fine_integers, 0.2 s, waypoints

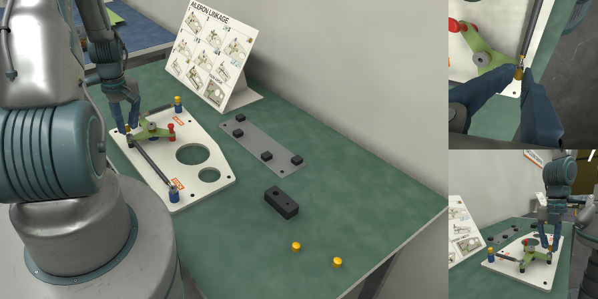R 280 430 76, 0 0 -100, -100 4 0, 16. Base. Camera -3 -411 684, 47 61 -64, 79 -62 -1
28017,43007,7616,21742,-22675,-1,1637,0,0,0

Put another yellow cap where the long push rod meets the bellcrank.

28056,43031,7076,21740,-22677,-2,0,0,-17,1
